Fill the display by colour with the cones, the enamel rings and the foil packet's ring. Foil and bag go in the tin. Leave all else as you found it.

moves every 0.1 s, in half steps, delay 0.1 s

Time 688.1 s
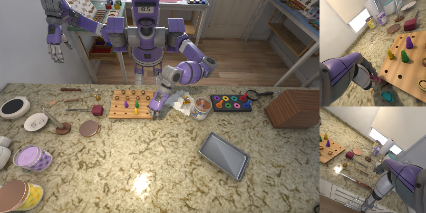C555 R376624423500600499493499400096t515488623i521606624m504606625r487607622e363616508 L499660357500600500556500583008t516468624i524445625m507444626r490460563e571634418

L555400509500484500500
L582410518500480500500r500499497
L600428522500478500500e553466540
L611442520500476500500t500489497i499505499m500506497r500499497e557468547
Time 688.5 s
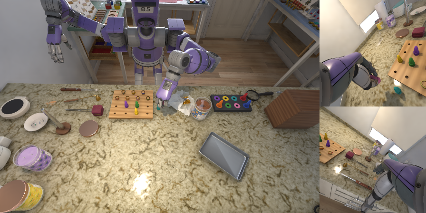C555 R376624423500600499493499400096t515488623i521606624m504606625r487607622e363616508 L509641358500600499547500588008t516468624i524445625m506445625r490460560e575625420

L617456515500476500500t500488497m500507497
L625462513500474500500r500499498
L627476514502472499500i498505498
L629482517502472499500
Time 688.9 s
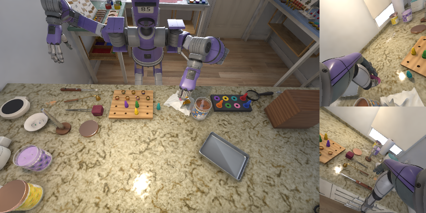C555 R376624423500600499493499400096t515488623i521606624m504606625r487607622e363616508 L534630362500600499530501595007t516467625i524445626m507444626r490458557e587621431

L630492519502472499500
L628500520500472500500e545504562
L629506522500472500500e538502568
L634508526500472500500
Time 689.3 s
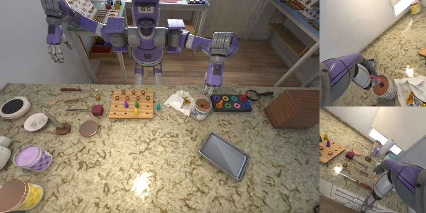C555 R376624423500600499493499400096t515488623i521606624m504606625r487607622e363616508 L561628366500600500510500600008t516467625i523445625m507444626r490458556e597622443

L631512525502472499500
L626518524501474497500
L624524520499476498500
L622530521500476500500
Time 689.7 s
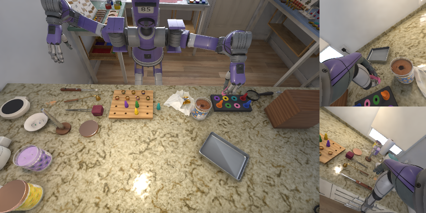C555 R376624423500600499493499400096t515488623i521606624m504606625r487607622e363616508 L589631371500600500490500599008t516467625i523445625m507444626r490458556e603623456

L615538520500478500500
L599544515499482498500
L574552511501486497500
L544552506500490500500
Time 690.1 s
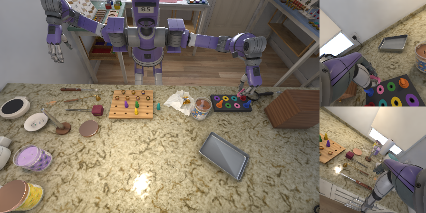C555 R376624423500600499493499400096t515488623i521606624m504606625r487607622e363616508 L613638375500600500474500597008t516467625i523445625m507444626r490458556e606626464

L520546503500494500500
L507534501500496500500
L500518500
hold
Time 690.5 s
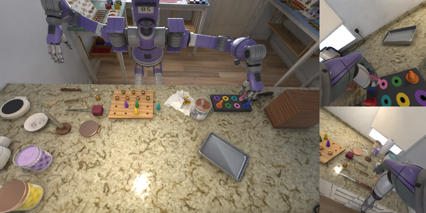C555 R376624423500600499493499400096t515488623i521606624m504606625r487607622e363616508 L619648376500600500469500595008t516467625i523445625m507445626r490458556e607628468

hold
hold
L502514499501500497500
L503528496500500496500
L503536496499500494500
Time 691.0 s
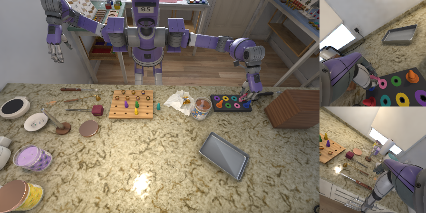C555 R376624423500600499493499400096t515488623i521606624m504606625r487607622e363616508 L619650376500600500469500595008t516467625i523445625m507445626r490458556e608628469

L501534497500500496500
L499528498m499508496r500499499
L500524500
L500518500
